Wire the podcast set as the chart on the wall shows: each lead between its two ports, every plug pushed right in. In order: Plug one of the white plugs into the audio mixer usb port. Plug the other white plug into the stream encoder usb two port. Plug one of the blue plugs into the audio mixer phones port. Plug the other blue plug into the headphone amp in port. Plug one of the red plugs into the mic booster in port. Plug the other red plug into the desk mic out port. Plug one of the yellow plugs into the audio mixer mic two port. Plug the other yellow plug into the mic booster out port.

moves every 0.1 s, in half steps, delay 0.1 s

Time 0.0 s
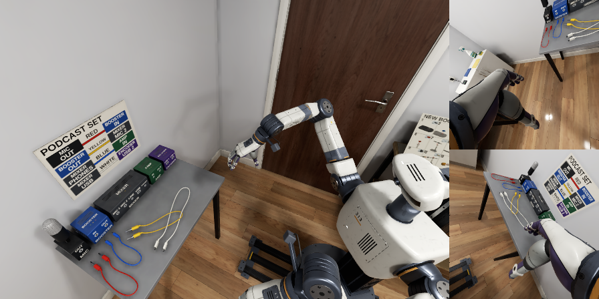C542 R524672409501600500401501484096t515488623i521606624m504606625r487607622l472604602e615636462 L523669283500600500598500518096t515512623i521394624m504394625r487393622l472396602e585682245

hold
R500496500 L500496500
R500488500e500488500 L500488500e500488500
R500478500e500476500 L500478500e500478500
R500466500e500466500 L500468500e500466500
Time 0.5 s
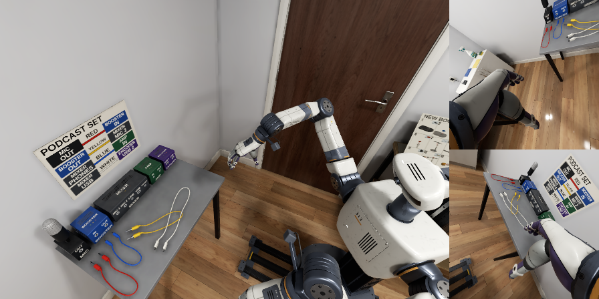C542 R524670409501600500401501484096t515488623i521606624m504606625r487607622l472604602e615635462 L523667283500600500598500518096t515512623i521394624m504394625r487393622l472396602e585681245

R500458500e500460500 L500458500e500460500
R500450500e500456498 L500448500e500452502
R500450500e500456498 L500450500e500452502
R500456500e500458500 L500458500e500458500
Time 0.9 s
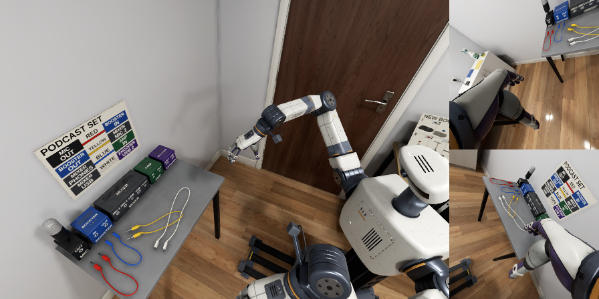C542 R524659409501600500401501484096t515488623i521606624m504606625r487607622l472604602e615624461 L523656283500600500598500518096t515512623i521394624m504394625r487393622l472396602e585669245

R500460500e500458500 L500460500e500460500
R500460500e500460500 L500460500e500460500
R500462500e500460500 L500460500e500460500
R500460500e500460500 L500460500e500460500
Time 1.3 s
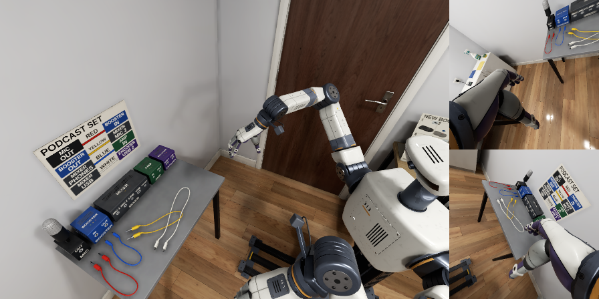C542 R524650409501600500401501484096t515488623i521606624m504606625r487607622l472604602e615615461 L523647283500600500598500518096t515512623i521394624m504394625r487393622l472396602e585660245

R500462500e500462500 L500462500e500462500
R500460500e500462500 L500460500e500460500
R500462500e500460500 L500462500e500460500
R500462500e500460500 L500462502e500460500
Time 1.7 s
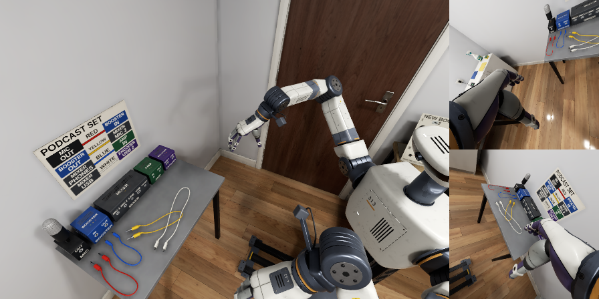C542 R524642409501600500401501484096t515488623i521606624m504606625r487607622l472604602e615609461 L523640283500600500598500518096t515512623i521394624m504394625r487393622l472396602e585654245

R500460500e500460500 L500460500e500460500
R500462500e500460500 L500460500e500462500
R500460500e500460500 L500460500e500462500
R500460500e500460500 L500460500e500460500
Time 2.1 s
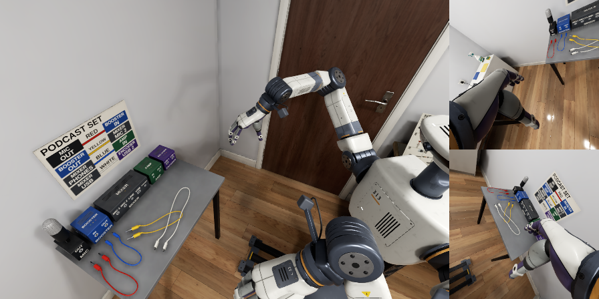C542 R524634409501600500401501484096t515488623i521606624m504606625r487607622l472604602e615600461 L523631283500600500598500518096t515512623i521394624m504394625r487393622l472396602e585645245

R500460500e500460500 L500460500e500460500
R500462500e500462502 L500462500e500462498
R500468500e500462502 L500468500e501466496
R500478500e499470504 L500478500e501476496
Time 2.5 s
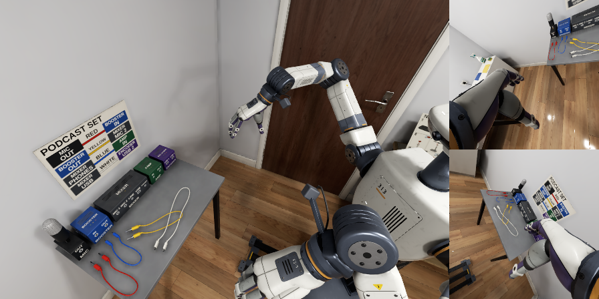C542 R524625409501600500401501484096t515488623i521606624m504606625r487607622l472604602e615589462 L523622283500600500598500518096t515512623i521394624m504394625r487393622l472396602e585634245

R500490500e500484502 Le500488498
L500498500
hold
hold
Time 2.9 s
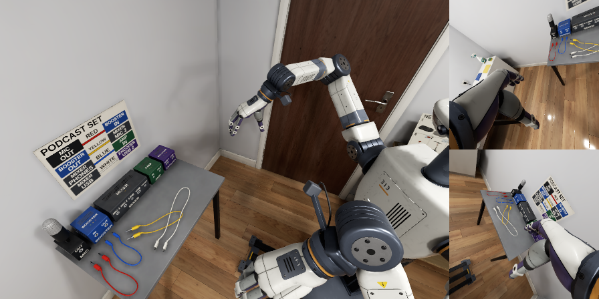C542 R524624409501600500401501484096t515488623i521606624m504606625r487607622l472604602e615587462 L523621283500600500598500518096t515512623i521394624m504394625r487393622l472396602e585633244

L500498500
hold
B501499497
B503498491
B505496483
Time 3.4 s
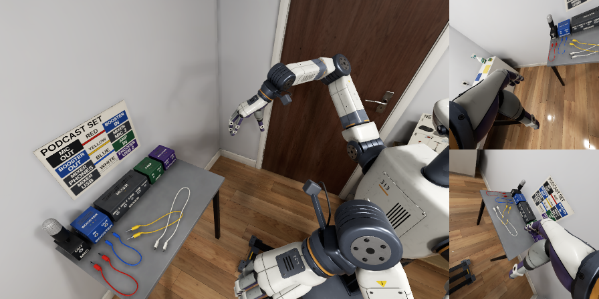C542 R524623409501600500401501485096t515488623i521606624m504606625r487607622l472604602e615587462 L522621284500600500598500518096t515512623i521394624m504394625r487393622l472396602e585633245

B508494475
B511492468
B514490460
B517489453
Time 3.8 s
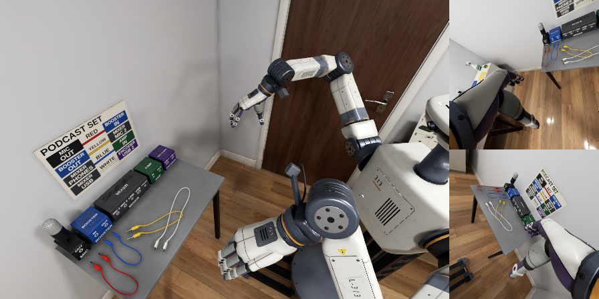C542 R526623426501600500400501494096t515488623i521606624m504606625r487607622l472604602e622587470 L512621301500600500600500508096t515512623i521394624m504394625r487393622l472396602e569633257

B520488446
B523487440
B527487435
B530487430
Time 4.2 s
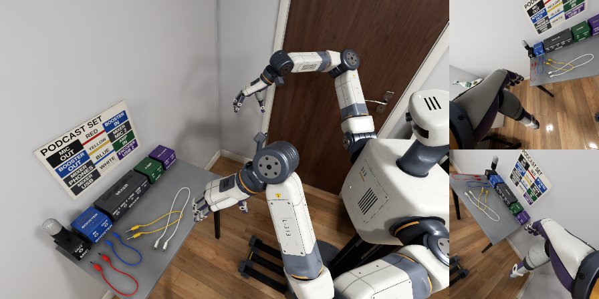C542 R531623450501600500400501510096t515488623i521606624m504606625r487607622l472604602e630587477 L497621329500600500600500493096t515512623i521394624m504394625r487393622l472396602e551633273

B532487426
B535488423
B538490420
B540493418
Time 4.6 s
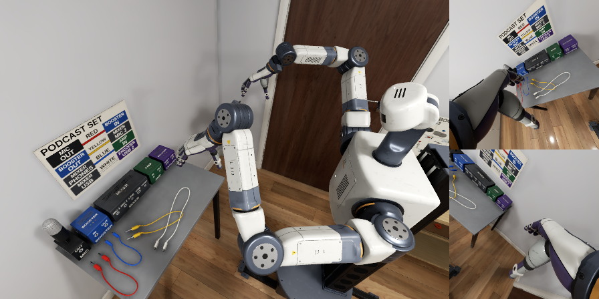C542 R542623482500600499405501532096t515488623i521606624m504606625r487607622l472604602e645587486 L482621372501600500595499470096t515512623i521394624m504394625r487393622l472396602e523633304

B540495418
B540496418
B540499418
B539503419
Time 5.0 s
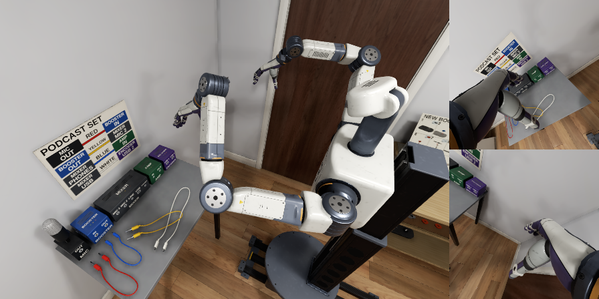C542 R559623511500600499416501555096t515488623i521606624m504606625r487607622l472604602e660587490 L473621419501600500585499447096t515512623i521394624m504394625r487393622l472396602e497633343

B538505421
B536506424
B533508428
B530509432
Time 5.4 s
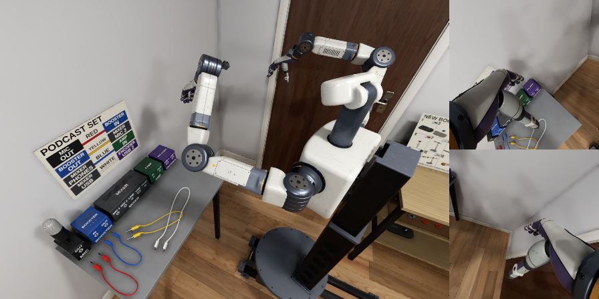C542 R579623529500600499431501573096t515488623i521606624m504606625r487607622l472604602e673587485 L474621460501600499570499429096t515512623i521394624m504394625r487393622l472396602e479633382

B527509437
B523510443
B519510449
B516509456
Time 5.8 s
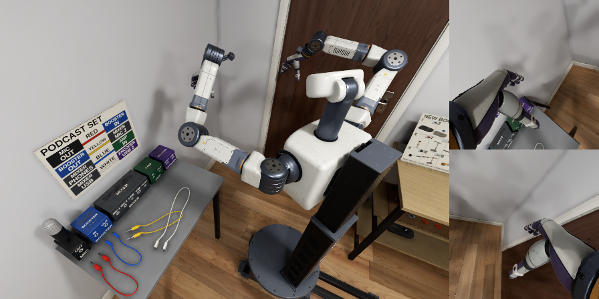C542 R597623538500600499446501584096t515488623i521606624m504606625r487607622l472604602e682587477 L482621489500600499556499417096t515512623i521394624m504394625r487393622l472396602e472633413

B514507463
B511506470
B507505478
B504503486
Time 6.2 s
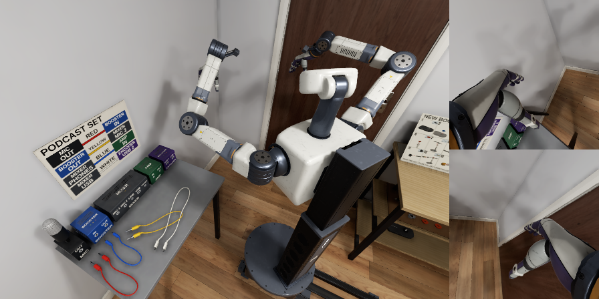C542 R609624540500600499456501590096t515488623i521606624m504606625r487607622l472604602e686587468 L489621505500600499546499411096t515512623i521394624m504394625r487393622l472396602e470633433

hold
hold
hold
hold
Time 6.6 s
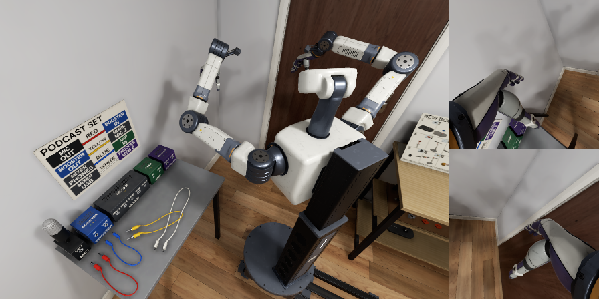C542 R610623539500600499457501590096t515488623i521606624m504606625r487607622l472604602e687587468 L489621505500600500545500411096t515512623i521394624m504394625r487393622l472396602e470633435

hold
hold
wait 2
Li498500500m500512501r500507501l500501500
Li496500500m500543488r500533498l502518507
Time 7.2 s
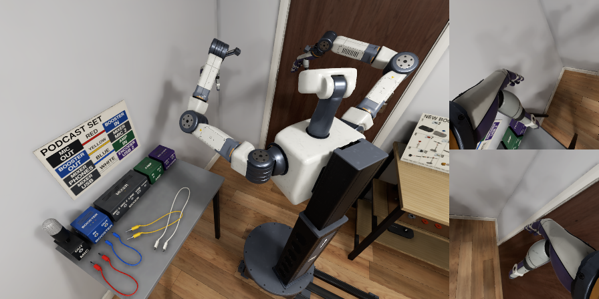C542 R610623540500600499457501590096t515488623i521606624m504606625r487607622l472604602e687587468 L489621505500600500545500411096t515512623i521394624m504394625r487393622l472396602e470633435

Li495500500m501558464r502561474l505549500
Lm502541455r502553453l507561474
Li498500500m502518467r504528453l505541454
Lm501504487r502506474l503514463
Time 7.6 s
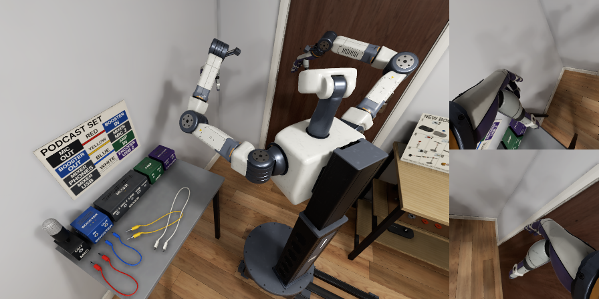C542 R610623540500600499457501590096t515488623i521606624m504606625r487607622l472604602e687587468 L489621505500600500545500411072t515512623i516396624m505454585r490458585l478457589e470633435

Lm500502493r500501492l500500482
Lr500499495l500499493
L499504496500502500500t500490501i500510501m500500497
L496510485500506498500t500488502i500511502e481500479
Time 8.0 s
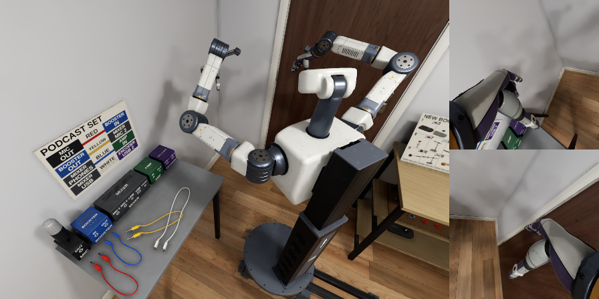C542 R610623540500600499457501590096t515488623i521606624m504606625r487607622l472604602e687587468 L489621505500600500545500411072t515512623i515394624m506457575r490460569l478461561e470633435

L489518468501514496500t500486501i500514501e459504449
L478530446503522494500t500488500i500513500e441510421
Re500502502 L474542429503530492500t500490500i500511500e440532410
L471548419501534492500t500490500i500511500
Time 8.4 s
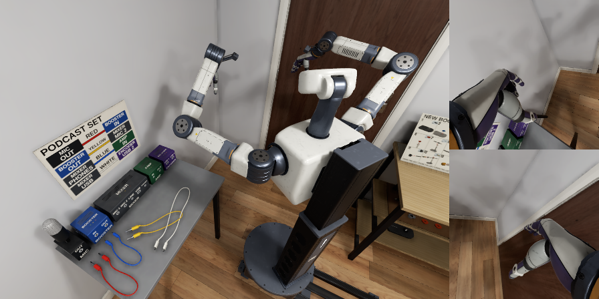C542 R610624540500600499457501590096t515488623i521606624m504606625r487607622l472604602e687587468 L487625499502600500536500407047t515496625i515412626m506457574r490460566l478461559e462634425

L470554417501536492500t500489500i500512500
L472554417501536490500t500491500i500512500
L472554417499538490500t500491500i500505500
L468554414499538490500t500491500i500506500
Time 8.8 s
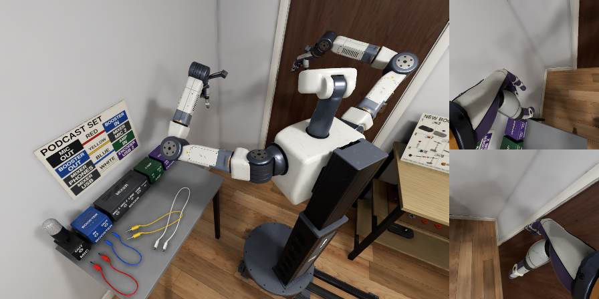C542 R610623540500600499457501590096t515488623i521606624m504606625r487607622l472604602e687587468 L481638479509600500507500400025t515482625i515428626m506457574r490460566l478461559e451649398

L466556414499536490500t500496499i500508499m500500499r500500499
L466556416497536492500t500498500i500504500m500499500r500501500
L468556416497538492500t500492498i500508498m500500499r500500499
L468558416497538490500t501481495i502517495m500500497r500500497l501500497
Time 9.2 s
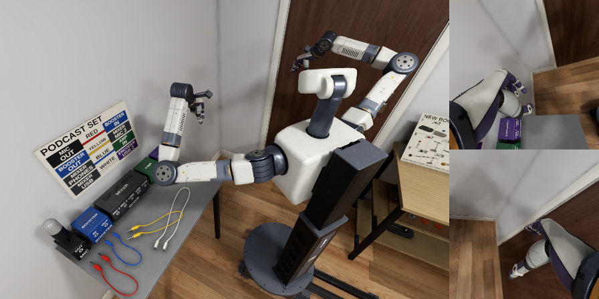C542 R610623540500600499457501590096t515488623i521606624m504606625r487607622l472604602e687587468 L475648462514599497483499401016t515476624i516434625m506456574r490460566l478461559e449655380

L468560414495536491500t500499500i500498500m500500501r499500500l501500500
L468558412495538491500i499491502m500500502r500500501
L469556410495540491500m500500502r500500502
L468556414495538493500
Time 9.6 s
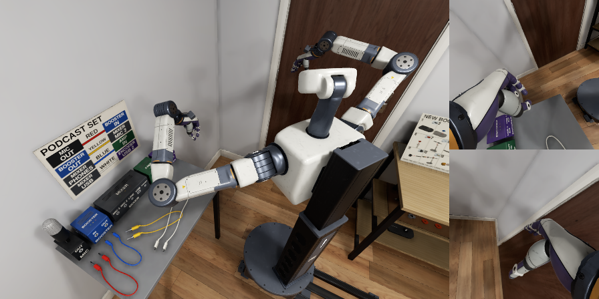C542 R610623540500600499457501590096t515488623i521606624m504606625r487607622l472604602e687587468 L468661443519598490456499410009t515470623i516437625m506456574r490460565l479461559e451653356

L470558417493538493500e524364431
L472556417493538493500e522386463
L470556415495538493500e517436478
L470560415493540493500
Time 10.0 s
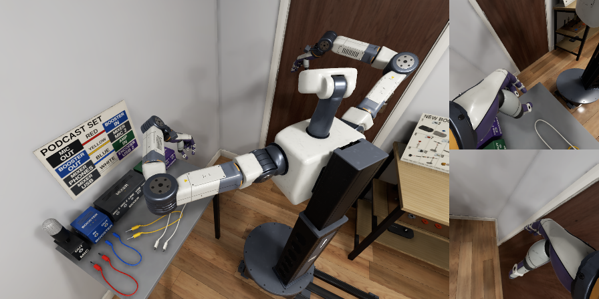C542 R610623540500600499457501590096t515488623i521606624m504606625r487607622l472604602e687587468 L461673424520596480432499426014t515474624i515433625m506456574r490460566l479461559e456629342

L468562412493540495500
L471560409492538497500
L473556409490538497500
L472556413490540497500
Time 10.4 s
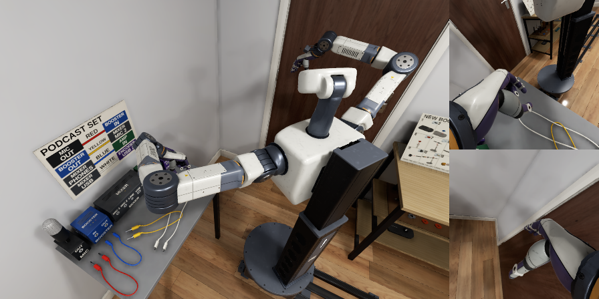C542 R610623540500600499457501590096t515488623i521606624m504606625r487607622l472604602e687587468 L454687402516594469413499451014t515474624i515433625m506456574r490460566l479461559e458624340

L472558417490540497500
L470558417490540499500
L472558417490538499500
L476556418490536501500
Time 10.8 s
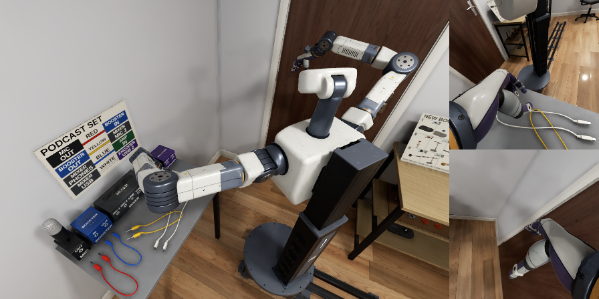C542 R610623540500600499457501590096t515488623i521606624m504606625r487607622l472604602e687587468 L447699383508591459402499479014t515474624i515433625m506456574r490460566l479461559e457625340

L478556418490538501500
L477558420492538501500
L479562426492534501500
L483562439494528501500
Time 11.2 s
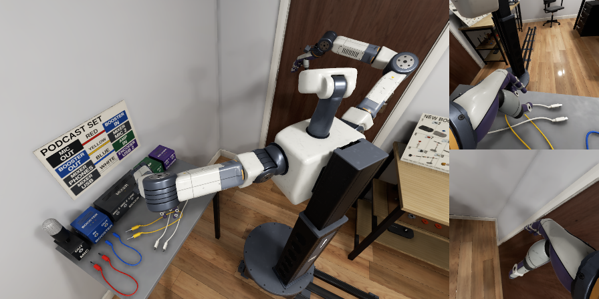C542 R610623540500600499457501590096t515488623i521606624m504606625r487607622l472604602e687587468 L442710367498589454400499503014t515474624i515433625m506456574r490460566l479461559e457625341

L487554454496520501500
L491540468498510502500
L495524481498504502500
L497510493
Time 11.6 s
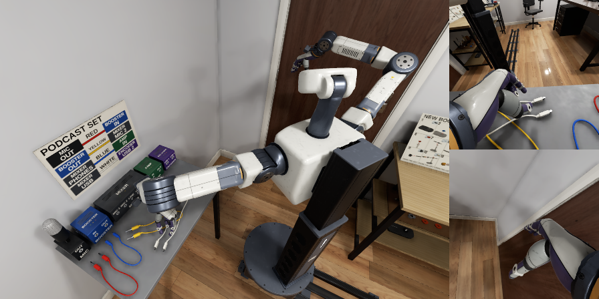C542 R610623540500600499457501590096t515488623i521606624m504606625r487607622l472604602e687587468 L439721356490587451402499518014t515474624i515433625m506456574r490460566l479461559e456629341

hold
hold
L501508496
L499516490
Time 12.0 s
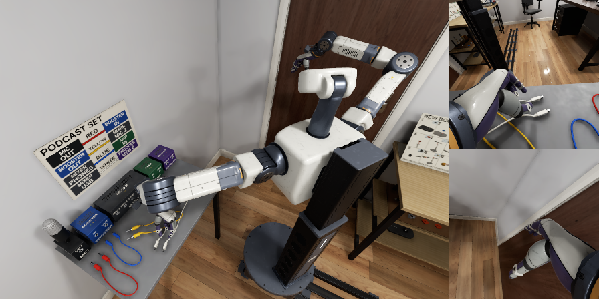C542 R610623540500600499457501590096t515488623i521606624m504606625r487607622l472604602e687587468 L438723355490586451402498518014t515474624i515433625m506456574r490460566l479461559e456630342

L500526484
L499530482
L499528482
L498522486
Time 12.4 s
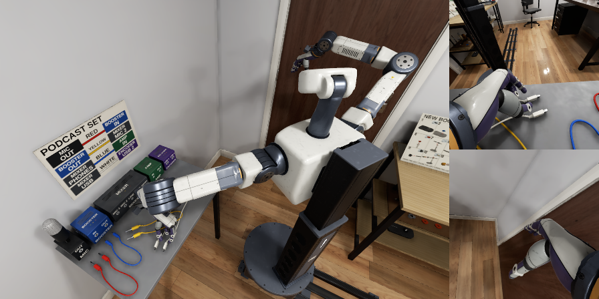C542 R610623540500600499457501590096t515488623i521606624m504606625r487607622l472604602e687587468 L438729351490586451402499518014t515474624i515433625m506456574r490460566l479461559e455632342

L497518492
L499512494
L500506498
L500502500
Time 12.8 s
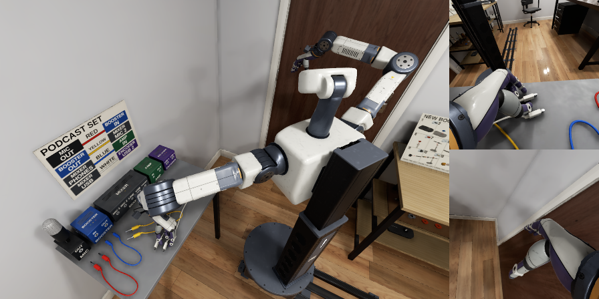C542 R610623540500600499457501590096t515488623i521606624m504606625r487607622l472604602e687587468 L438732349490586451402499518014t515474624i515433625m506456574r490460566l479461559e455634342

L500500500502498500500
hold
L498500500500500500500
hold
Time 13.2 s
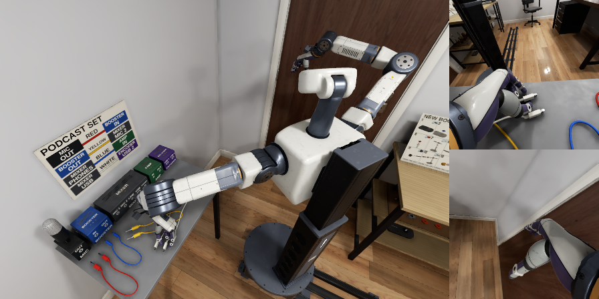C542 R610623540500600499457501590096t515488623i521606624m504606625r487607622l472604602e687587468 L438732349490587451402498517014t515474624i515433625m506456574r490460566l479461559e455634342

hold
Lt500495500i500504500
L498498502
Li500505500
Lt500496500i500505500
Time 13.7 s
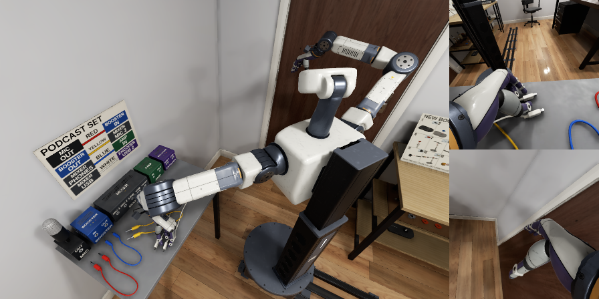C542 R610623540500600499457501590096t515488623i521606624m504606625r487607622l472604602e687587468 L437732349490587451402498518009t515470624i515436625m506456574r490460566l479461559e455634342

Lt500498499i500503499
Lt501490497i502510497m500500498r500500498l500500499
Lt500497499i501504499m500500499r500500499l500501500
Lt501490497i502510497m500500498r500500498l500500498
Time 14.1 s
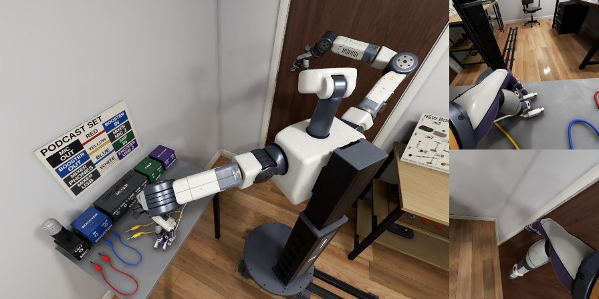C542 R610623540500600499457501590096t515488623i521606624m504606625r487607622l472604602e687587468 L437732350490587451402498518000t516464623i516443624m506456573r490460565l479461559e455634342

Lt502482494i503518493m500500497r500500497l501500497
Lt502480492i503520491
Lt502480492i503520491m500500497r500500497l501499497
Lt502480491i501521490m500500497r500500497
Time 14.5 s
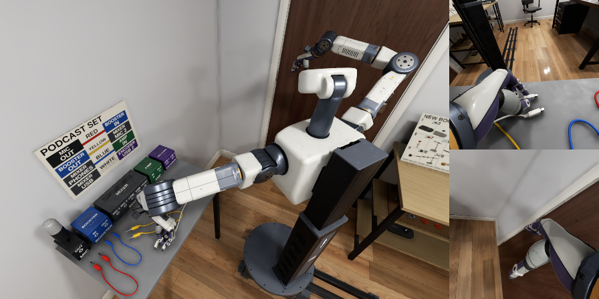C542 R610623540500600499457501590096t515488623i521606624m504606625r487607622l472604602e687587468 L437732350490587451402498518000t516463623i519444624m506456571r490460562l479461556e455634342

Lt503480492i502521490m500500497l500500498
Lm500500497r500499497l500500498
hold
Lt504480492m500500497r500499498l500499498
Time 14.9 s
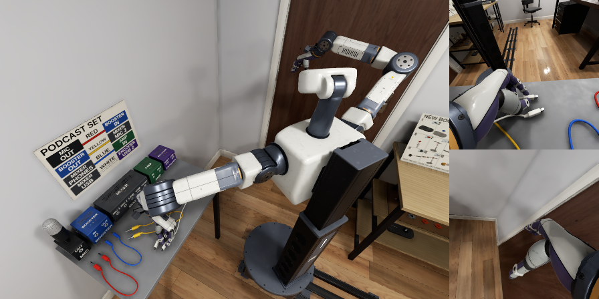C542 R610623540500600499457501590096t515488623i521606624m504606625r487607622l472604602e687587468 L437732350490587451402498518000t515462623i518444624m506456567r490460559l479460554e455634342

hold
Lm500499498r499499498l500499499
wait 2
Lt505480492m500499499r500498499l500499499
Le497494508
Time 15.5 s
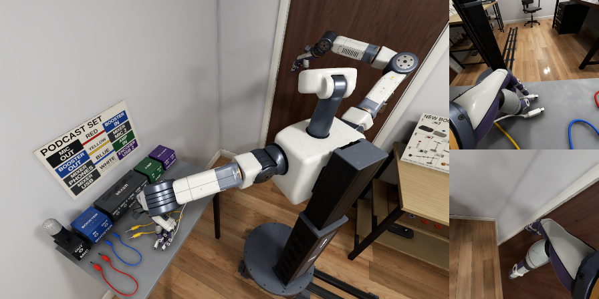C542 R610623540500600499457501590096t515488623i521606624m504606625r487607622l472604602e687587468 L437732350490587451402498518000t515462623i518444624m506455563r490458556l478459551e455634342

hold
Le497490510
Le496488512
Le493488517
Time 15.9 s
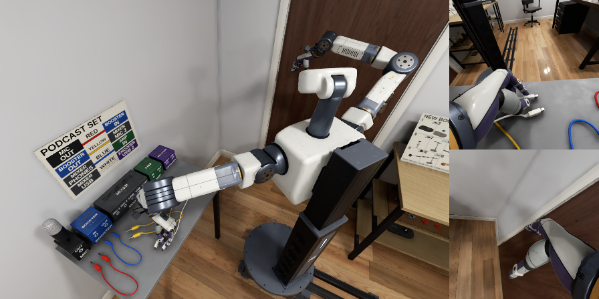C542 R610623540500600499457501590096t515488623i521606624m504606625r487607622l472604602e687587468 L437732350490587451402498518000t516462623i518444624m506454563r490457556l478458551e455633343

Le493490517
Le496486516
Le495482519
Le492484525
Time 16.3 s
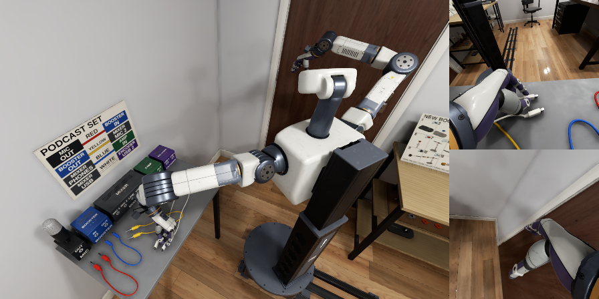C542 R610623540500600499457501590096t515488623i521606624m504606625r487607622l472604602e687587468 L437732350490587451402498518000t516462623i518444624m506454563r490457556l478458551e453629348

Le491482531
L500498500e494480529
L500492500e497480522
L498484502t505480491e500478514
